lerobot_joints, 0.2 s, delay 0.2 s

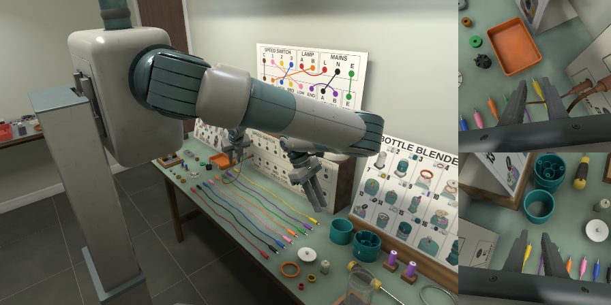R joints 67 24 -107 94 -127 92 -18, 562 -210 917, 11 -45 -89, -99 -16 -5, 27. L joints 67 36 -112 97 44 -81 150, 570 322 889, 20 43 -88, 94 -33 5, 30. Torso joints 945. Camera -159 -741 1592, 49 74 -45, 81 -58 -7
{"right_j1.pos": 67.1, "right_j2.pos": 24.1, "right_j3.pos": -107.1, "right_j4.pos": 94.1, "right_j5.pos": -126.6, "right_j6.pos": 91.8, "right_j7.pos": -17.5, "right_grip.pos": 21, "left_j1.pos": 66.6, "left_j2.pos": 36.4, "left_j3.pos": -111.6, "left_j4.pos": 96.7, "left_j5.pos": 44.2, "left_j6.pos": -80.7, "left_j7.pos": 150.1, "left_grip.pos": 24, "t1.pos": 945.5}

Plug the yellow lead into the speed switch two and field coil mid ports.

{"right_j1.pos": 62.4, "right_j2.pos": 18.3, "right_j3.pos": -106.1, "right_j4.pos": 78.0, "right_j5.pos": -123.5, "right_j6.pos": 90.4, "right_j7.pos": -17.4, "right_grip.pos": 21, "left_j1.pos": 64.2, "left_j2.pos": 31.5, "left_j3.pos": -110.1, "left_j4.pos": 87.1, "left_j5.pos": 49.2, "left_j6.pos": -83.0, "left_j7.pos": 151.7, "left_grip.pos": 24, "t1.pos": 945.2}
